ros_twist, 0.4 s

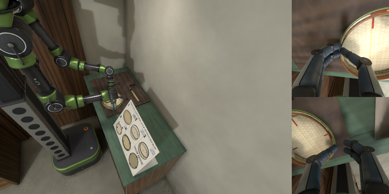R 445 -155 81, 0 0 -100, -24 -97 0, 13, tips 0 -15 145, 12 15 147, -12 14 147. L 492 38 59, 5 21 -98, -23 -95 -21, 0, tips 0 7 143, 12 -5 146, -12 -6 146. Base. Camera 253 -890 1035, 38 56 -74, 88 -47 10

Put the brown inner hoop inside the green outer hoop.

right_twist: {linear: {x: 0.014, y: 0.074, z: -0.034}, angular: {x: 0.00, y: 0.00, z: 0.00}}
right_gripper: {position: 0.012}
right_thumb: {thumb_x: 0.000, thumb_y: 0.000, thumb_z: 0.000}
right_index: {index_x: 0.000, index_y: 0.000, index_z: 0.000}
right_middle: {middle_x: 0.000, middle_y: 0.000, middle_z: 0.000}
left_twist: {linear: {x: 0.001, y: 0.000, z: -0.017}, angular: {x: -0.06, y: 0.01, z: 0.00}}
left_gripper: {position: 0.000}
left_thumb: {thumb_x: 0.000, thumb_y: 0.050, thumb_z: 0.038}
left_index: {index_x: 0.000, index_y: -0.047, index_z: 0.033}
left_middle: {middle_x: 0.000, middle_y: -0.047, middle_z: 0.032}
cmd_vel: {linear: {x: 0.000, y: 0.000}, angular: {z: 0.000}}
